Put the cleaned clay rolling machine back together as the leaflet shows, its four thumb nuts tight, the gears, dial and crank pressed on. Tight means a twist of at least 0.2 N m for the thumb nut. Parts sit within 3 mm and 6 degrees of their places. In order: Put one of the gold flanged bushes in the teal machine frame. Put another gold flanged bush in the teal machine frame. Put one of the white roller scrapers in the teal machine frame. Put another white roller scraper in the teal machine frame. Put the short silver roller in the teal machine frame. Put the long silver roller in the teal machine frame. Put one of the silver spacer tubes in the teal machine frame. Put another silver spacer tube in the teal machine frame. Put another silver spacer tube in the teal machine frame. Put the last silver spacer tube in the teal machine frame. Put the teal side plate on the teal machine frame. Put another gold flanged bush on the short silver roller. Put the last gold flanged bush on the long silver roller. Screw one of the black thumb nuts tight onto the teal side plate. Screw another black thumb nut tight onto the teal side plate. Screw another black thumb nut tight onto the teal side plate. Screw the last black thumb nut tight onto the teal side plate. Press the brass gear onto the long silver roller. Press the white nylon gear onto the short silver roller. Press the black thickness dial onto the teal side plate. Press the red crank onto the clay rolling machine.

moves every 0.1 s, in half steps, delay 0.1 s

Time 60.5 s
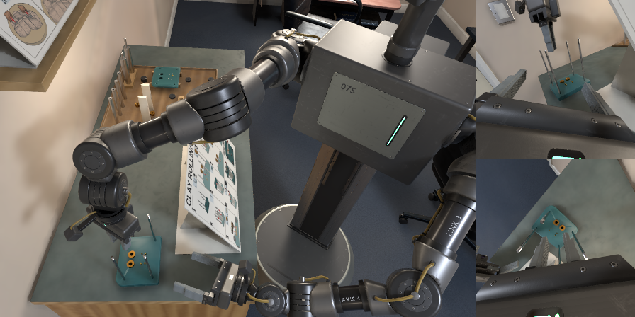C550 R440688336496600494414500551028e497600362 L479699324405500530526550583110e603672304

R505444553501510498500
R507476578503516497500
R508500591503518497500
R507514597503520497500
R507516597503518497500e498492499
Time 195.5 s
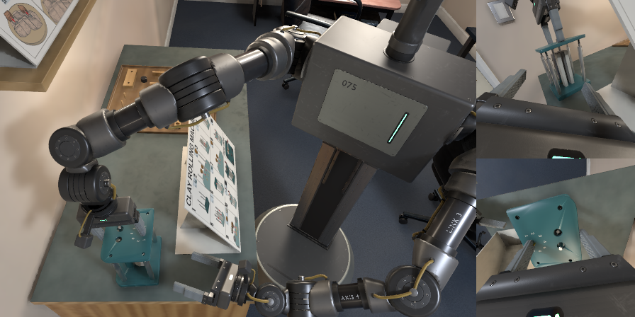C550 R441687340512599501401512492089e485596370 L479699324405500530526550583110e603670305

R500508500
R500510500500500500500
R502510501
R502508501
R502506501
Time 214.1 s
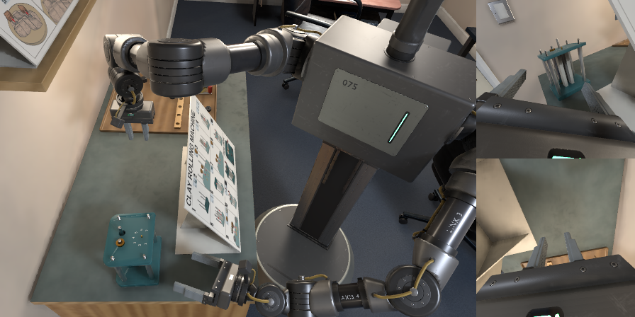C550 R436685421499600500400499498034e476591379 L479699324405500530526550583110e603670305

R494526593
R492524593
R492526593
R495526592
R495526592
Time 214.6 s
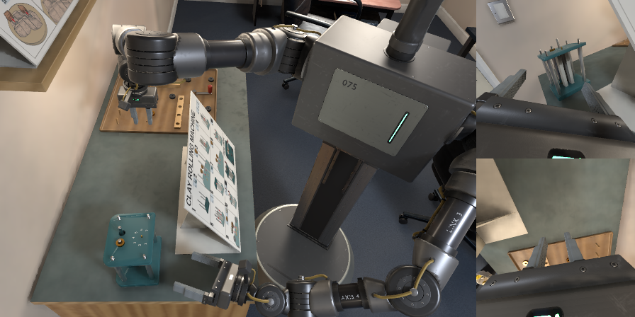C550 R434692445499600500400499498034e462597394 L479699324405500530526550583110e603670305

R492526593
R492526593
R493528591
R493532591
R491536590
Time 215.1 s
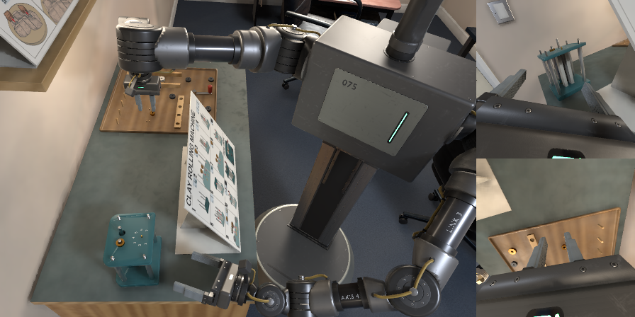C550 R432699469500600500400500498034e451604414 L479699324405500530526550583110e603670305

R491546581500500500500
R492556573e484536580
R492566562
R493572551
R495568531
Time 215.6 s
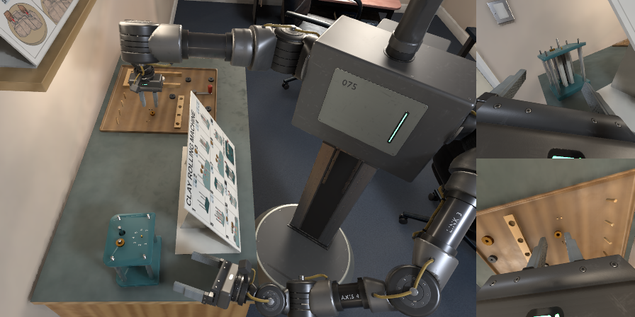C550 R430714488500600500400500498034e446614435 L479699324405500530526550583110e603670305

R497558512
R499540502
R502524501
R503510499
R501504498
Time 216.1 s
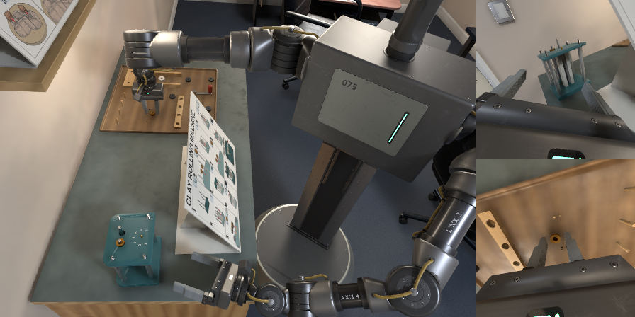C550 R429725491500600500400500498034e446623442 L479699324405500530526550583110e603670305

hold
hold
R500498500500500500466
hold
hold
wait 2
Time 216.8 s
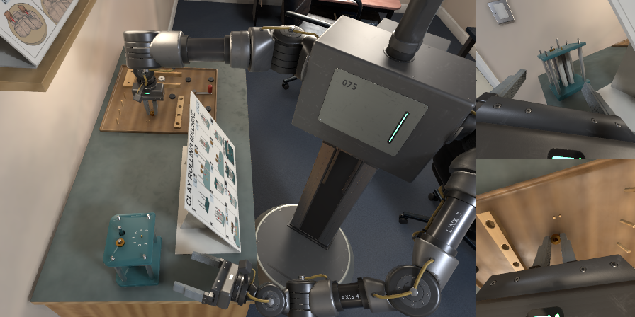C550 R429725491500600500400500498019e446623442 L479699324405500530526550583110e603670305

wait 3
R500492500
R502482501
R503464499
R502448495
R503434479
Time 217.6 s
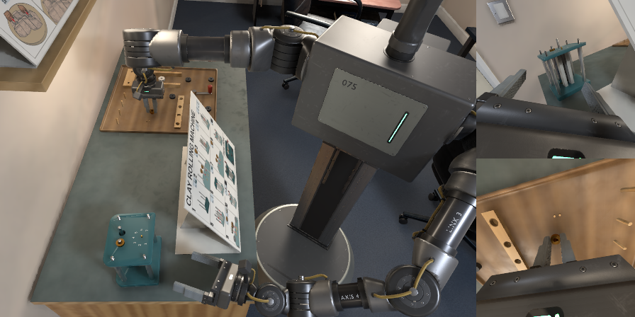C550 R429722491500600500400500498018e446621441 L479699324405500530526550583110e603670305

R505428459
R506438433500498500500
R509452414
R510464408
R511468406500498500500e524464415
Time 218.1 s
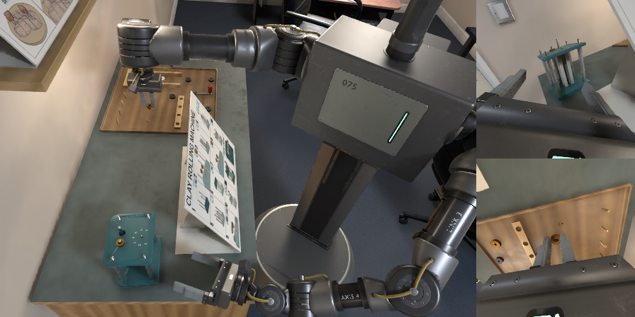C550 R431706478499600500400499497018e447610426 L479699324405500530526550583110e603670305

R510468408
R510468408
R510466408499498497500
R511466406
R510466408500498500500
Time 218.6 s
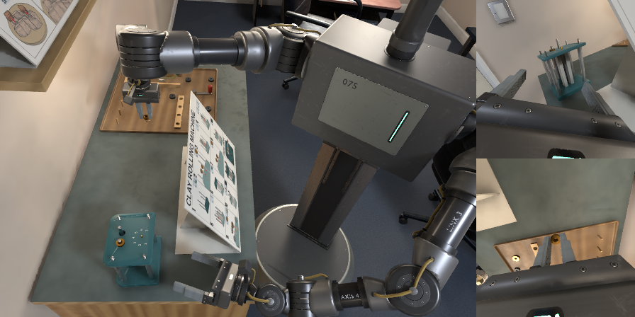C550 R433698454499600500400499496018e456602404 L479699324405500531526550583110e602670305

R512468409500498500500
R510468408500498500500
R511470406500498500500
R511470406500498500500
R511468406
